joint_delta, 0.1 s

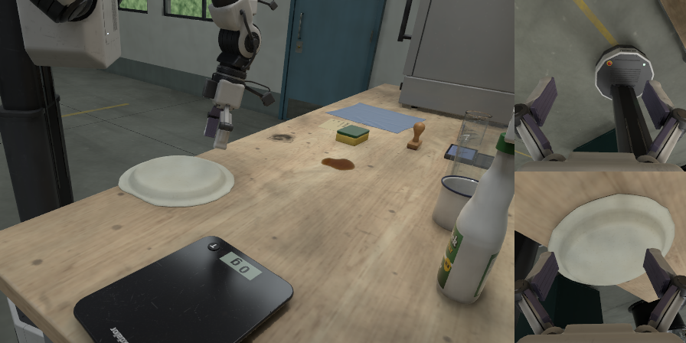R joints 138 35 118 -62 -43 27, 404 -425 69, -22 -14 -96, 14 -98 11, 96. L joints 146 0 98 0 -48 0, 564 247 229, 0 0 -100, 0 -100 0, 96. Torso joints 730. Camera 347 -1163 346, 19 89 -42, 98 -17 8

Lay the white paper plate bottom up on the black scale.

R494428504564458545500 L501499501501500499500
